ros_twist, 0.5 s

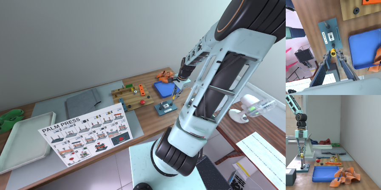R 398 -226 156, 0 0 -100, 98 19 0, 21. Base. Camera -5 119 736, 62 -13 -78, -21 -98 0

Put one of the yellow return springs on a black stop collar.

twist: {linear: {x: -0.001, y: -0.002, z: -0.020}, angular: {x: 0.00, y: 0.00, z: 0.00}}
gripper: {position: 0.000}
cmd_vel: {linear: {x: 0.000, y: 0.000}, angular: {z: 0.000}}
